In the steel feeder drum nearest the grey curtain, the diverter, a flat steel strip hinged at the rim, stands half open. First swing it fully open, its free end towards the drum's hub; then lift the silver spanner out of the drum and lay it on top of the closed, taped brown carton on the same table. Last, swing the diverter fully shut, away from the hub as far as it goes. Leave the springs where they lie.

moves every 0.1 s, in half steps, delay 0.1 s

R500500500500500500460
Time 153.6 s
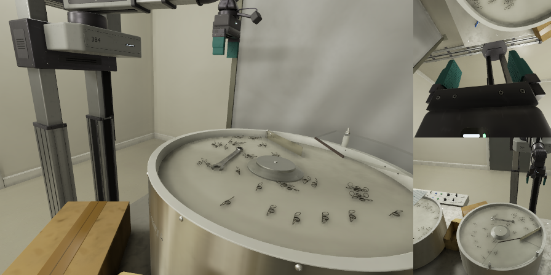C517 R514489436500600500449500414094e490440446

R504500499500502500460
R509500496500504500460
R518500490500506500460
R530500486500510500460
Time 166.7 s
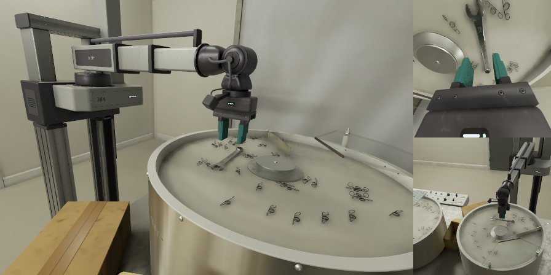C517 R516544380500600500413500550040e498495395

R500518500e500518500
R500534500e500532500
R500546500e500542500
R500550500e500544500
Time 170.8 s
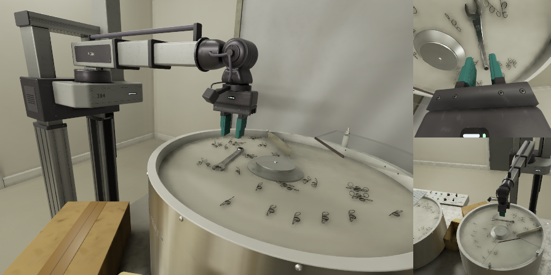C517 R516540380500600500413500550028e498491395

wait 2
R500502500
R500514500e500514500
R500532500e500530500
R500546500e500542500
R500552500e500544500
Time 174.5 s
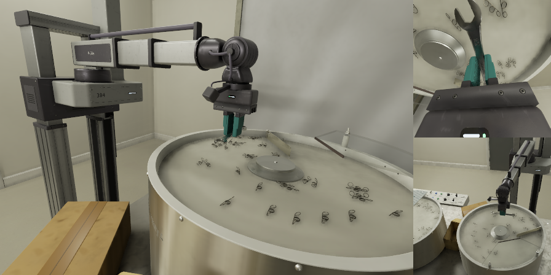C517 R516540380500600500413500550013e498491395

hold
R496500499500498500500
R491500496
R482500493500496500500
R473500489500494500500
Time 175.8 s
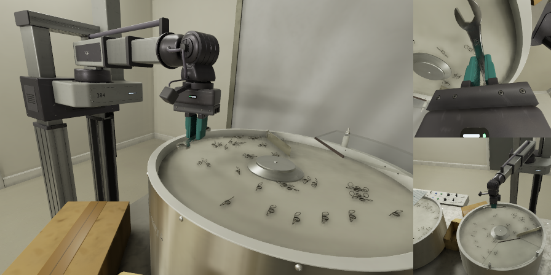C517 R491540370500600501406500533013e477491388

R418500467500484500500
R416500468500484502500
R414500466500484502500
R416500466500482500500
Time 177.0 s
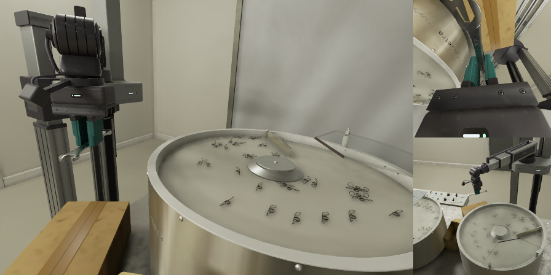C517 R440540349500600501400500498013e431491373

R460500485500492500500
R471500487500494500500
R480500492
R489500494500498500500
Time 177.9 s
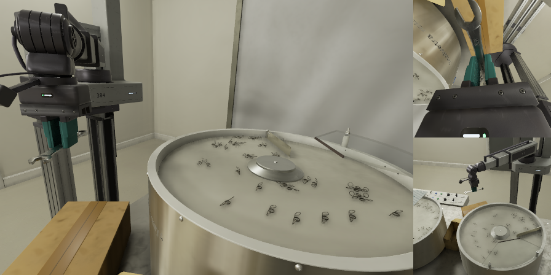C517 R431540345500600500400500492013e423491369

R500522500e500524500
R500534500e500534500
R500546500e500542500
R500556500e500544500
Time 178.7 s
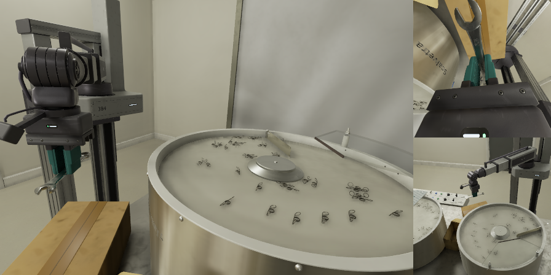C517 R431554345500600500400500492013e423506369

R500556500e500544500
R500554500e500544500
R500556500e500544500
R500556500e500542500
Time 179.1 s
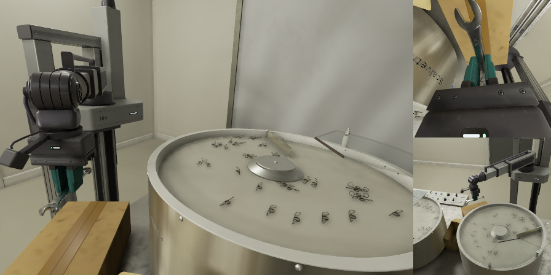C517 R431564345500600500400500492013e423516369

R500556500e500544500
R500558500e500544500
R500556500e500544500
R500554500e500544500
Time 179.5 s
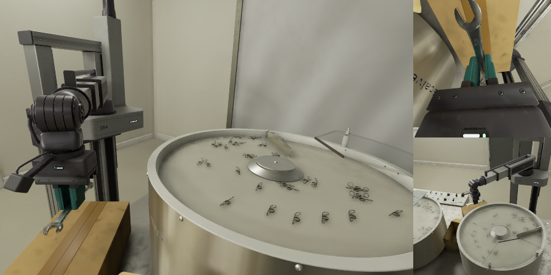C517 R431574345500600500400500492013e423525369

R500546500e500544500
R500532500e500532500
R500514500e500514500
hold
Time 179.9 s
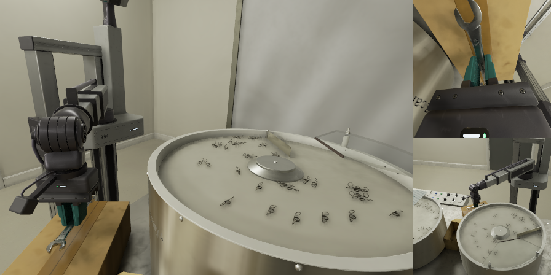C517 R431583345500600500400500492013e423535369

hold
R500502500
R500514500e500514500
R500528500e500528500
R500536500e500536500
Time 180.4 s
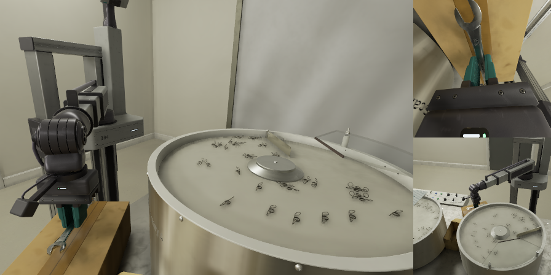C517 R431584345500600500400500492013e423536369

R500532500e500532500
hold
hold
hold
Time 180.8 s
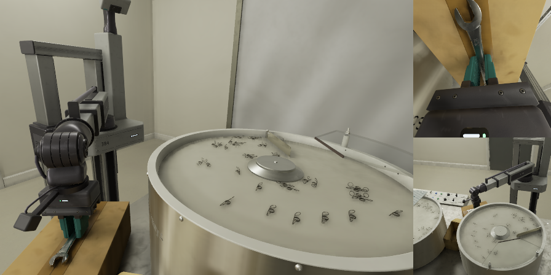C517 R431591345500600500400500492013e423542369

hold
hold
R500502500
R500504500
R500506500
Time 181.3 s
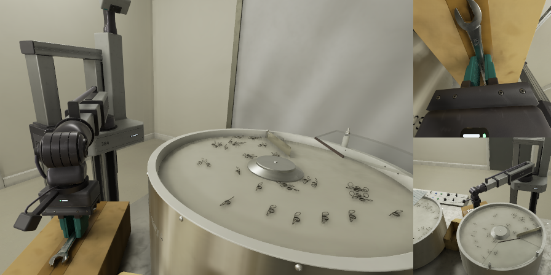C517 R431591345500600500400500492013e423542369

hold
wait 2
R500500500500500500524
hold
hold
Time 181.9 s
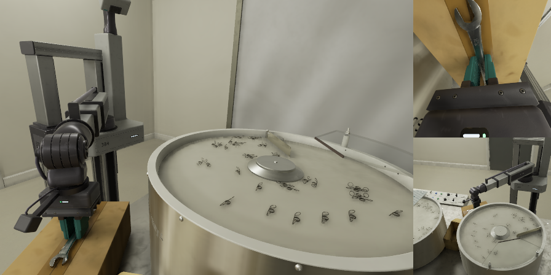C517 R431591345500600500400500492013e423543369

hold
hold
hold
hold
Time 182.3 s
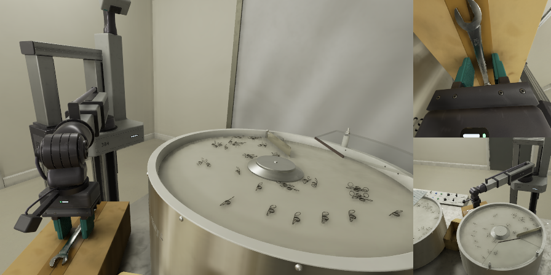C517 R431591345500600500400500492037e423543369

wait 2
R500492500e500492500
R500482500e500482500
R500470500e500470500
R500460500e500462500
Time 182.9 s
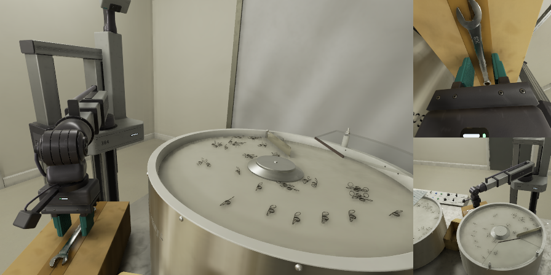C517 R431589345500600500400500492037e423541369

R500452500e500456500
R500444500e500456500
R500442500e500456500
R500444500e500456500
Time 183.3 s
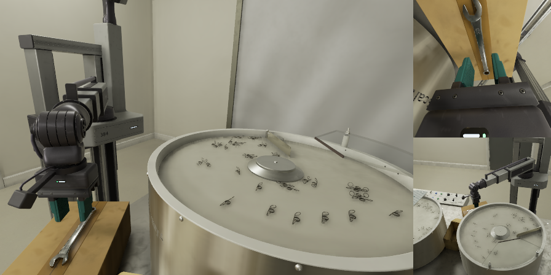C517 R431579345500600500400500492037e423531369

R500442500e500456500
R500444500e500456500
R500444500e500456500
R500442500e500456500
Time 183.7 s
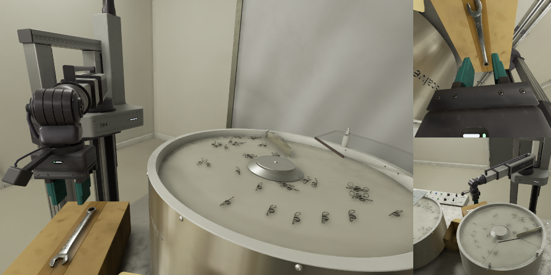C517 R431569345500600500400500492037e423521369

R500444500e500456500
R500442500e500456500
R500444500e500456500
R500444500e500456500
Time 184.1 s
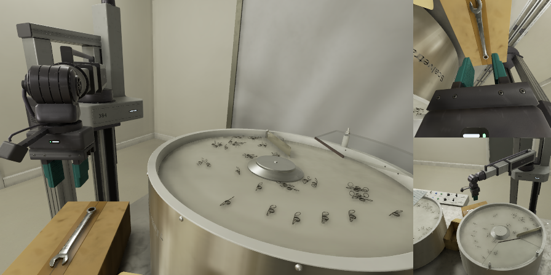C517 R431559345500600500400500492037e423511369

R500444500e500456500
R500442500e500456500
R500444500e500456500
R500448500e500456500
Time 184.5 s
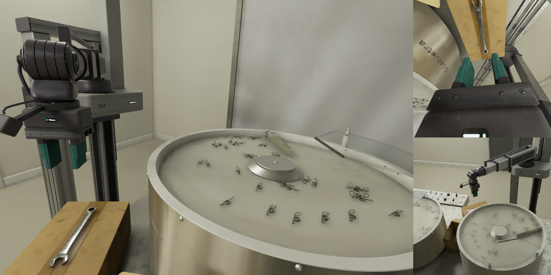C517 R431549345500600500400500492037e423501369

R500458500e500458500
R500470500e500470500
hold
hold
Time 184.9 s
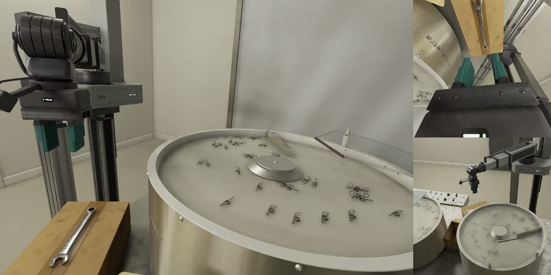C517 R431541345500600500400500492037e423493369

R502500502500500500463
R507500505
R516500509
R525500511
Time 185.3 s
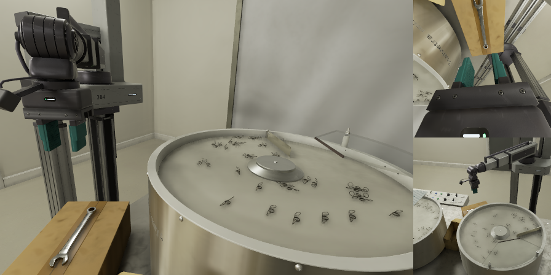C517 R432541346500600500400500492033e423493370

R531500514
R538500519
R547500523
R554500528
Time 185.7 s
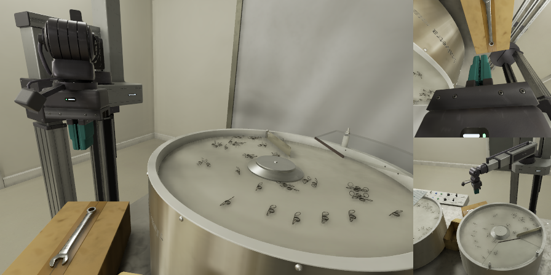C517 R439541350500600500400500492000e429493373

R561500531
R565500532
R572500535
R579500537
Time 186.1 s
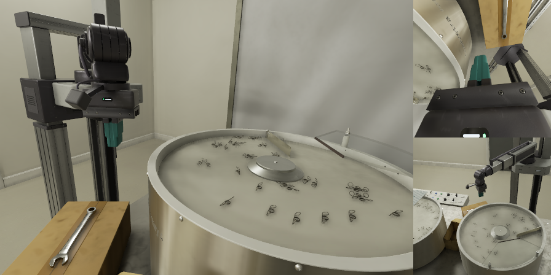C517 R453541356500600500400500492000e440493378

R583500541
R588500542
R588500544500498500500
R593500547
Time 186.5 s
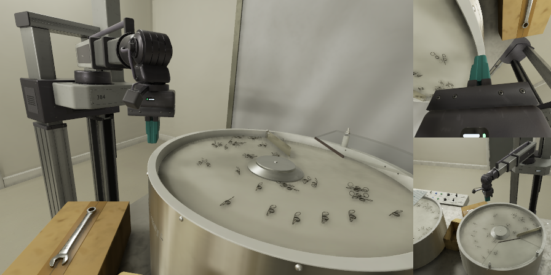C517 R472541365499600500400499492000e455493385

R595500546
R594500545
R595500546
R595500548
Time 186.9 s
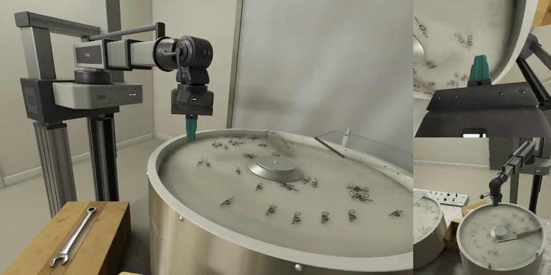C517 R493541376499600500400499491000e473493393

R595500546
R592500545
R592500543
R590500541
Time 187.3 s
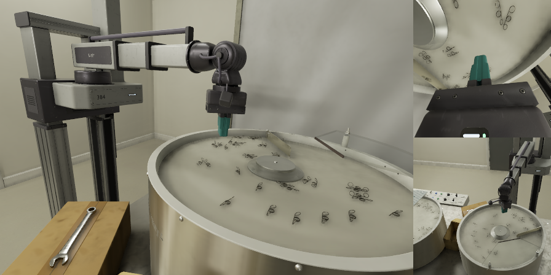C517 R513541386499600500400499491000e492493401

R583500541
R579500539
R572500537
R568500533
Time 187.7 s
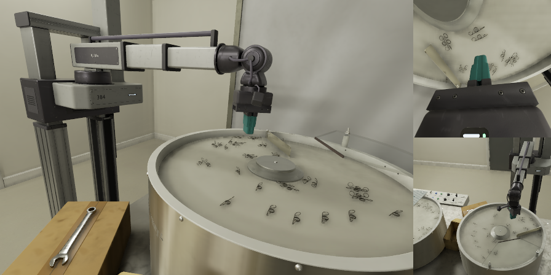C517 R531541395499600500400499491000e509493407

R563500530
R558500527
R549500523
R543500520
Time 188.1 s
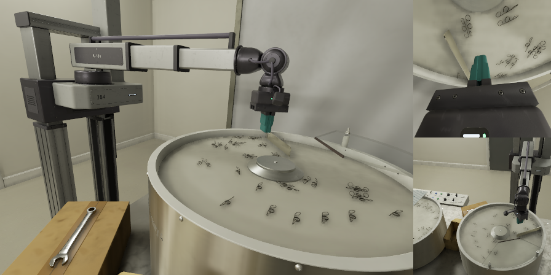C517 R545541401499600500400499491000e522493413

R534500518
R527500513
R518500509
R511500506
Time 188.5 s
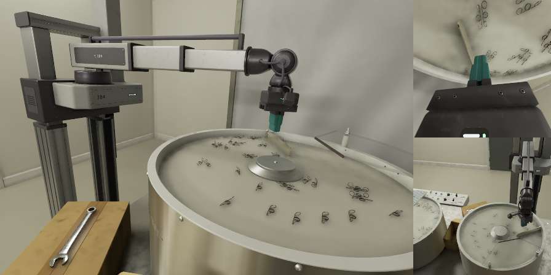C517 R551541404499600500400499491000e530493416

hold
R500500500500498500500
hold
hold
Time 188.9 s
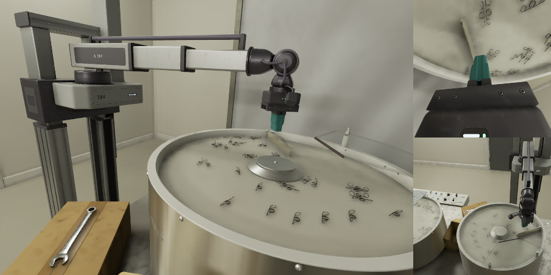C517 R553541405499600500400499490000e531493416

hold
R500510500e500510498
R500526500e500526498
R502542500e500538498
R502548500e500544498
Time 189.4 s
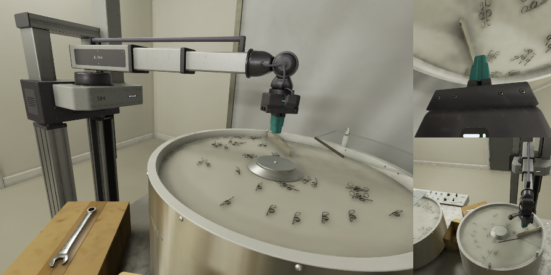C517 R553544405500600500400499490000e531495416

R500546500e500544498
R500534500e498534498
R500518500e498518498
hold
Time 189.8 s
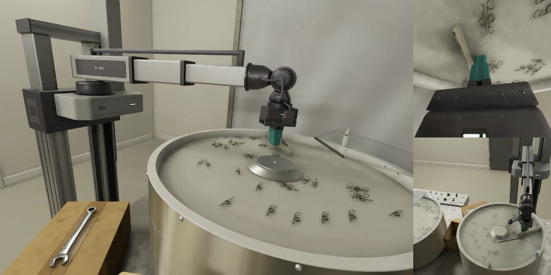C517 R553552405499600500400499490000e531504416

hold
R504498501
R509500502
R513500502
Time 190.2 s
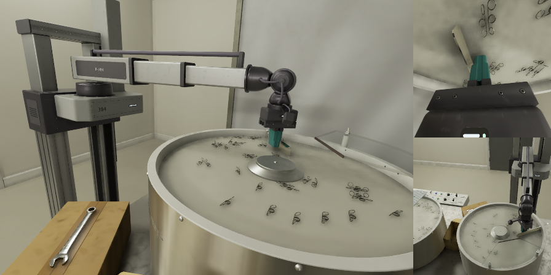C517 R553554405499600500400499490000e532505416

R515500501
R515500501500496500500
R512500500500490500500
R514500499502488500500
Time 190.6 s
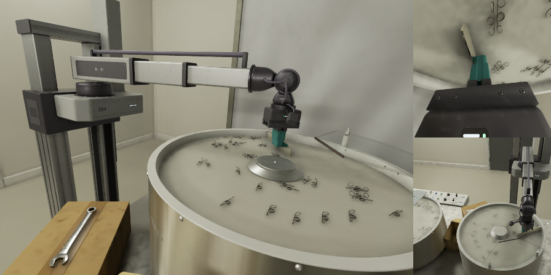C517 R556554405499600500401499489000e534505416

R515500501500488500500
R515500501500490498500
R513500502500490498500
R513500502500488500500
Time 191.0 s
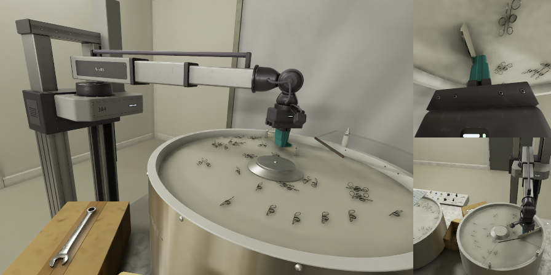C517 R559554405500600500402500481000e537505416

R513500502500488500500
R515500503500488500500
R513500504500488500500
R513500504500488500500
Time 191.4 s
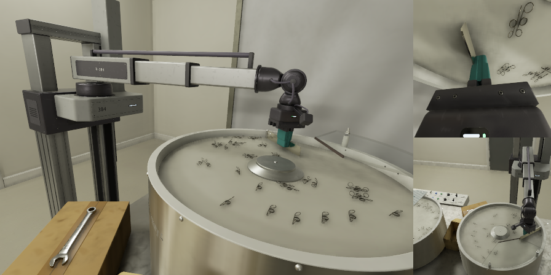C517 R561554406499600500404499472000e539505416

R513500504500488498500
R513500504500488498500
R513500504500490500500
R513500504500490500500
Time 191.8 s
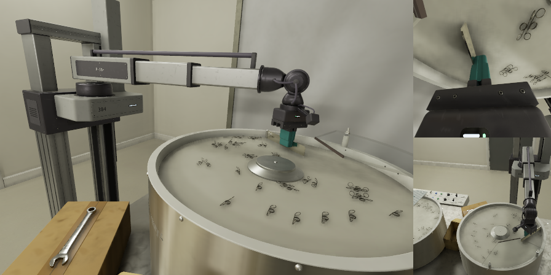C517 R564554406500600500407500464000e541505417

R513500504500488500500
R511500506500488500500
R511500504500490500500
R507500503
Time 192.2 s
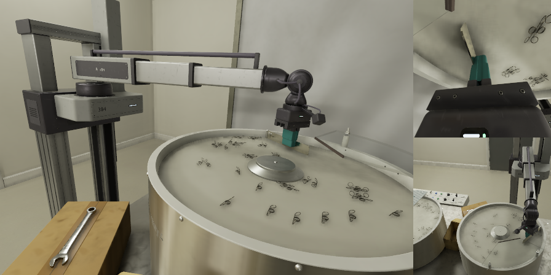C517 R566554407499600500410499456000e544505418

hold
R502500502
hold
R502500502500498500500
R504500501500496500500
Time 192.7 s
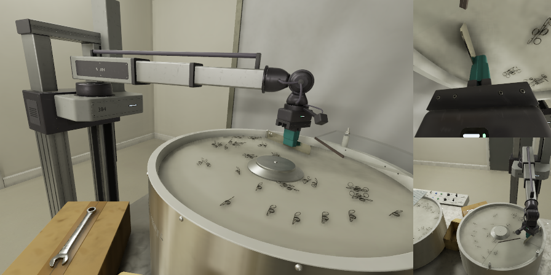C517 R567554407499600500411499454000e545505418

R507500503502494500500
R507500505502494500500
R507500505500494500500
hold
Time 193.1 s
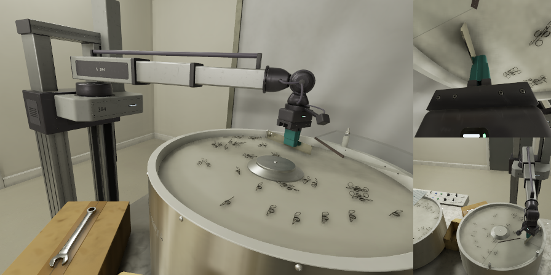C517 R567554407499600500413500451000e545505418

R507500503500498498500
hold
hold
R507500505500496498500
R509500506
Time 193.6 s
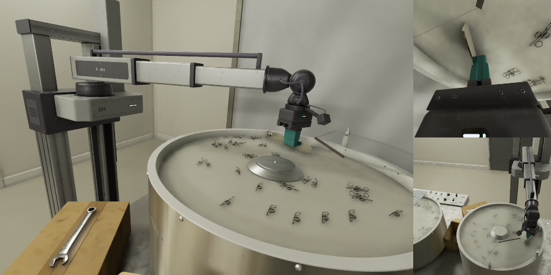C517 R568554407499600500414499449000e545505418

R509500506500496498500
hold
hold
R507500505
R502500502502500498500
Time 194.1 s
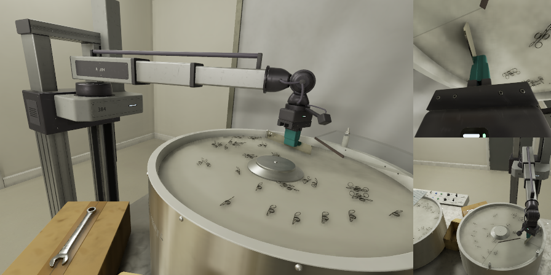C517 R568554407499600500415499448000e546505418

R498500498502502498500
R493500497500504498500
R489500496
R491500496500502500500
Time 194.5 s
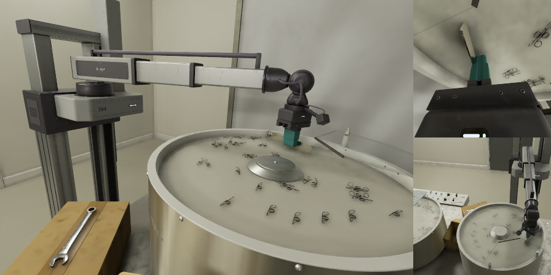C517 R567554407500600500414500450000e545505418

R495500497
hold
hold
hold
R500496500
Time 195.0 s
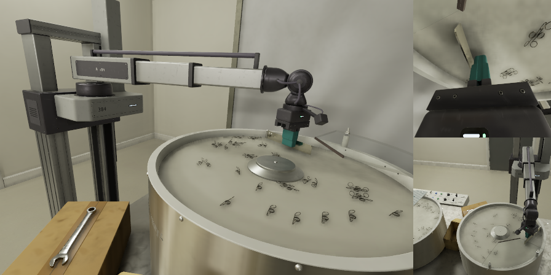C517 R566554406500600500413500450000e543505417

R500488500e500488500
R500476500e500476500
R500462500e500464500
R500452500e500456500
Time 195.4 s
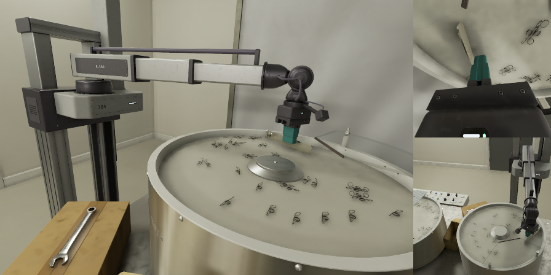C517 R566550406500600500413500450000e543502417

R500442500e500454500
R500444500e500456500
R500444500e500456500
R500442500e500456500
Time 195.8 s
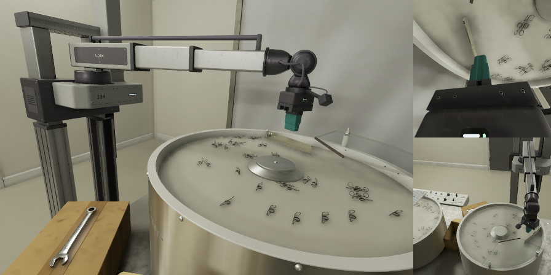C517 R566540406500600500413500450000e543492417

R500444500e500456500
R500442500e500456500
R500444500e500456500
R500444500e500456500
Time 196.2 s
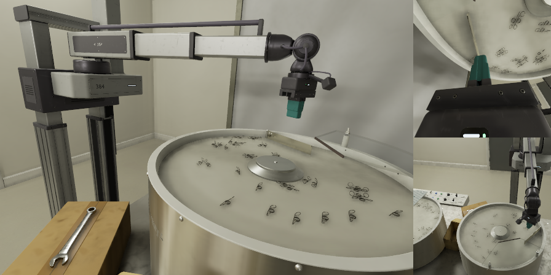C517 R566530406500600500413500450000e543482417

R500444500e500456500
R500444500e500456500
R500444500e500458500
R500452500e500456500
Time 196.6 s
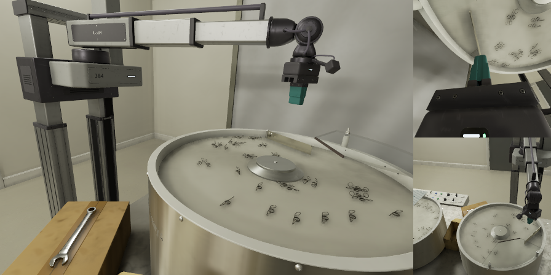C517 R566520406500600500413500450000e543472417

R500462500e500462500
R500480500e500480500
hold
hold
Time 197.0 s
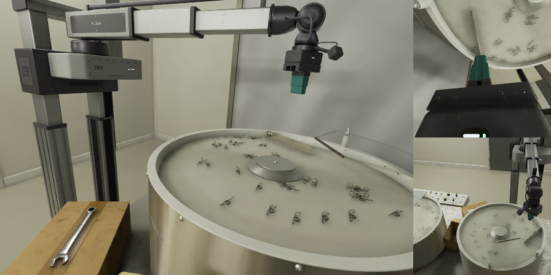C517 R566513406500600500413500450000e543465417

R493502504500500500540
R483500507500500500540
R471500516500500500540
R458500523500500500540
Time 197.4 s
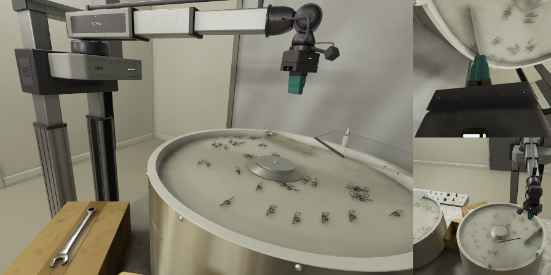C517 R563514408500600500413500450000e542465418

R440500528500500500540
R429500534500500500540
R422500540500500500540
R419500543500500500540
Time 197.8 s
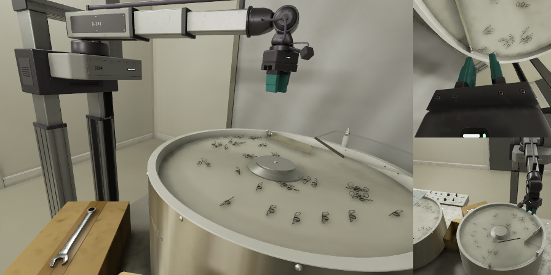C517 R550514414500600500413500450034e529465424

R417500543500500502540
R416500541500500502540
R420500540500500500538
R428500537
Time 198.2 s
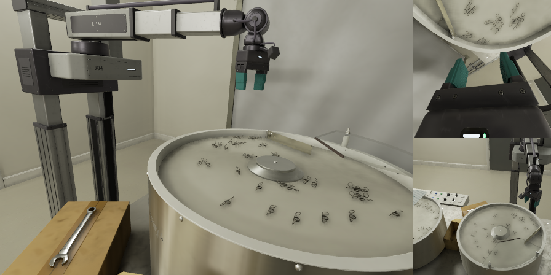C517 R531514424500600500413500450070e511465433

R439500532
R450500526
R465500517
R478500511
